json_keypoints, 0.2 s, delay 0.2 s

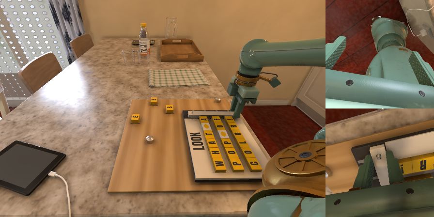R 296 -581 49, 1 1 -100, -71 70 0, 23. L 320 189 315, 0 0 -100, 0 -100 0, 110. Base. Head -45 36. Camera 154 -62 404, 57 -57 -59, -71 -71 0
{"right": {"points": [295.4, -581.7, 168.8, 311.4, -595.8, 48.7, 280.9, -565.6, 48.8]}, "left": {"points": [320.1, 188.5, 434.9, 319.9, 123.8, 314.8, 319.9, 253.8, 315.0]}, "base": [0.0, 0.0, 0.000], "head": [-0.785, 0.628]}

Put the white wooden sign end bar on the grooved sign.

{"right": {"points": [295.7, -581.9, 165.3, 303.6, -587.9, 45.3, 289.4, -573.8, 45.3]}, "left": {"points": [320.4, 188.6, 434.8, 320.2, 123.8, 314.7, 320.2, 253.8, 314.9]}}
